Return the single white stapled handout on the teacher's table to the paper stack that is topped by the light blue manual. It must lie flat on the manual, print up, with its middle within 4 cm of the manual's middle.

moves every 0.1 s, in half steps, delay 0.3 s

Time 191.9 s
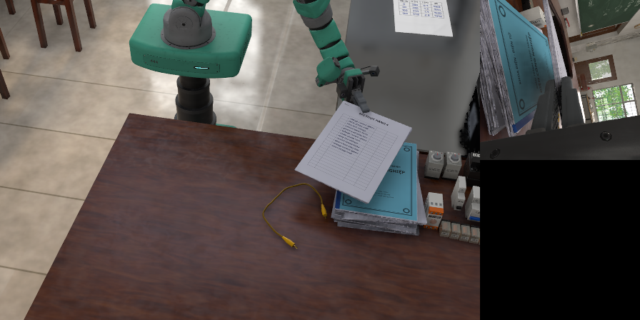C545 R593784583530509405498400490006e548724644

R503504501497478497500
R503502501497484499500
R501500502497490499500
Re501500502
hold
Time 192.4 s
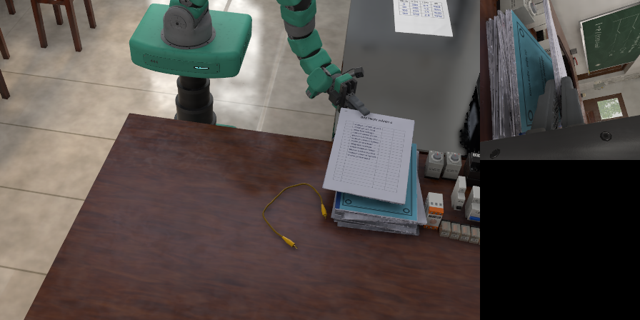C545 R594787583554507416498400490006e542725637

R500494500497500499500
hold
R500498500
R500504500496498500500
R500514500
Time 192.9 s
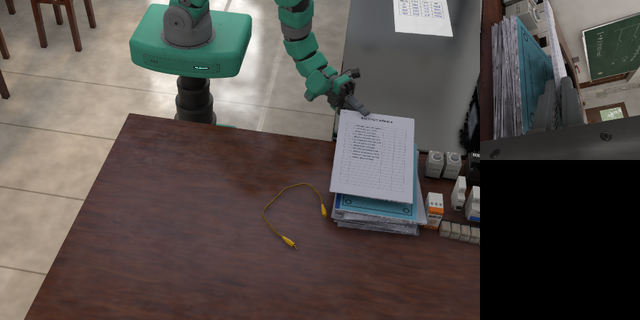C545 R594788583557507418498401490006e541725636

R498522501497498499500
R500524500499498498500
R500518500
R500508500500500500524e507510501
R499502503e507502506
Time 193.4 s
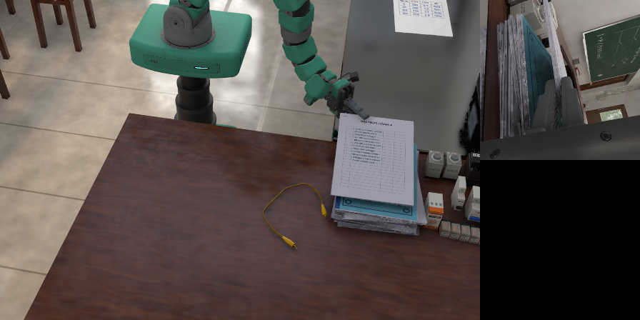C545 R594792583558506419498400490006e542730635

hold
hold
R500496500500500500528
hold
hold
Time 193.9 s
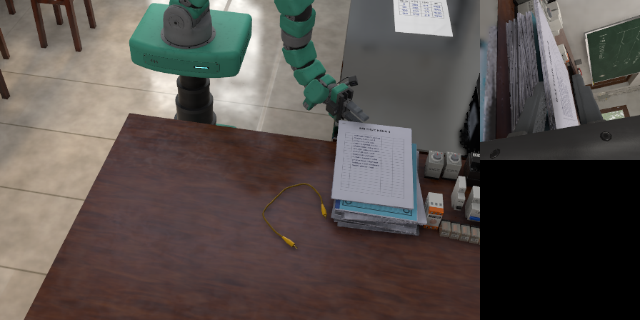C545 R594795583558507419498401490030e544731635

hold
R500496500500500500524
hold
hold
hold
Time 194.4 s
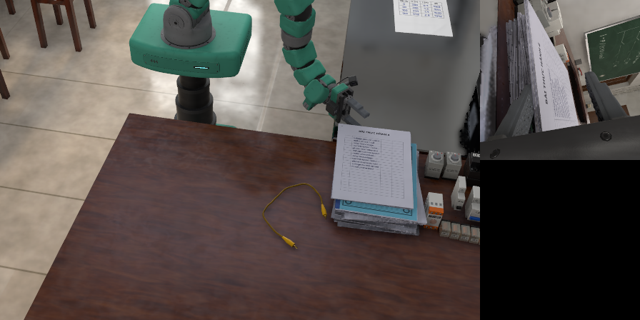C545 R594795583558507419498401490082e544731635

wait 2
R502496514
R505494528
R503488540
R498482538
R492476518
R491474493
